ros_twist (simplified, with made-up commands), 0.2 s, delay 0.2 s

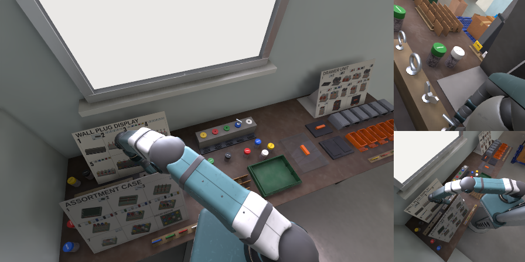R 305 470 74, 14 2 -99, -56 -82 -10, 0, tips 15 37 124, 16 53 126, 6 44 71. Base. Camera 11 189 910, 56 12 -82, 21 -98 0

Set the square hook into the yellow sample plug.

twist: {linear: {x: 0.000, y: 0.001, z: 0.019}, angular: {x: 0.00, y: 0.00, z: 0.00}}
gripper: {position: 0.000}
thumb: {thumb_x: 0.000, thumb_y: 0.000, thumb_z: 0.000}
index: {index_x: 0.000, index_y: 0.000, index_z: 0.000}
middle: {middle_x: 0.000, middle_y: 0.000, middle_z: -0.009}
cmd_vel: {linear: {x: 0.000, y: 0.000}, angular: {z: 0.00}}
